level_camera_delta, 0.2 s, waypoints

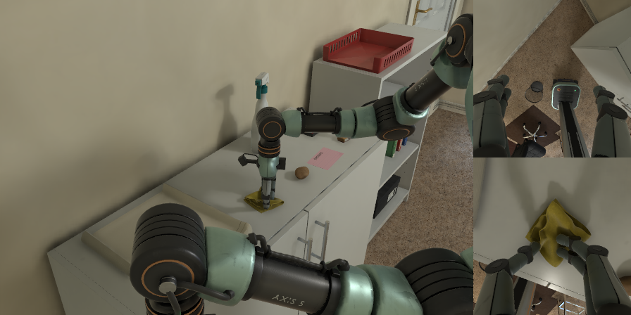R 84 757 1015, 0 100 -2, 14 2 99, 25, tips 0 -28 146, 12 15 146, -12 14 146. L -65 531 314, 0 100 0, -10 0 100, 126, tips 0 75 145, 12 -74 147, -12 -74 147. Camera 778, 0 52 85, 100 0 0

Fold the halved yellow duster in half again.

R500501500507500499499t500500500i500500500m500500500 L500500500500500500500
